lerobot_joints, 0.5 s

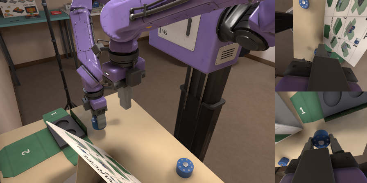R joints 105 10 46 97 -61 -57 90, 446 -36 87, 0 0 -100, 0 -100 0, 55. L joints 135 39 48 120 94 78 -41, 420 145 284, 0 0 -100, 99 15 0, 0. Torso joints 844. Base. Camera 601 490 589, -44 -69 -57, -85 53 1
{"right_j1.pos": 104.6, "right_j2.pos": 10.2, "right_j3.pos": 46.2, "right_j4.pos": 96.6, "right_j5.pos": -61.3, "right_j6.pos": -56.5, "right_j7.pos": 90.4, "right_grip.pos": 59, "left_j1.pos": 135.0, "left_j2.pos": 38.9, "left_j3.pos": 48.0, "left_j4.pos": 120.0, "left_j5.pos": 94.0, "left_j6.pos": 78.4, "left_j7.pos": -40.8, "left_grip.pos": 0, "t1.pos": 843.5, "forward.pos": 0.0, "left.pos": 0.0, "turn_left.pos": 0.0}

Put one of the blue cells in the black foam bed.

{"right_j1.pos": 97.9, "right_j2.pos": 13.2, "right_j3.pos": 48.1, "right_j4.pos": 75.5, "right_j5.pos": -51.9, "right_j6.pos": -63.5, "right_j7.pos": 76.3, "right_grip.pos": 51, "left_j1.pos": 135.0, "left_j2.pos": 38.9, "left_j3.pos": 48.0, "left_j4.pos": 120.1, "left_j5.pos": 93.9, "left_j6.pos": 78.4, "left_j7.pos": -40.8, "left_grip.pos": 0, "t1.pos": 844.0, "forward.pos": 0.0, "left.pos": 0.0, "turn_left.pos": 0.0}
